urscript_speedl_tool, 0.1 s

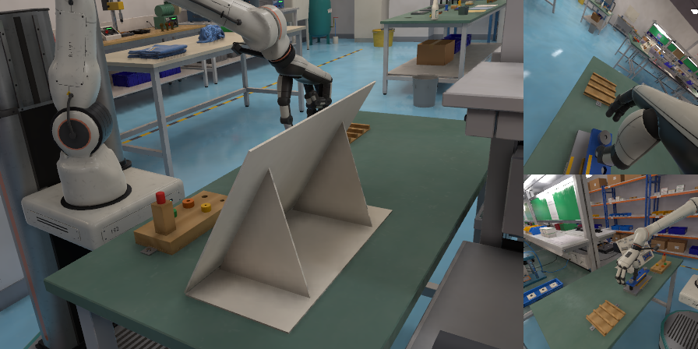R 81 364 1246, 2 100 1, 72 -2 70, 70, tips 22 20 177, 34 112 178, 9 112 178, -14 57 94, -31 56 84. Base. Camera 465, -3 37 93, 100 7 0

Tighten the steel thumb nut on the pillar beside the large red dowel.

speedl(in_tool([0.000, -0.004, -0.001, 0.00, 0.00, 0.00]), a=5)
rq_move(125)
set_thumb([0.000, 0.000, 0.000])
set_index([0.000, 0.000, 0.000])
set_middle([0.000, 0.000, 0.000])
set_ring([0.000, 0.000, 0.000])
set_little([0.000, 0.000, 0.000])
set_base([0.000, 0.000, 0.00])
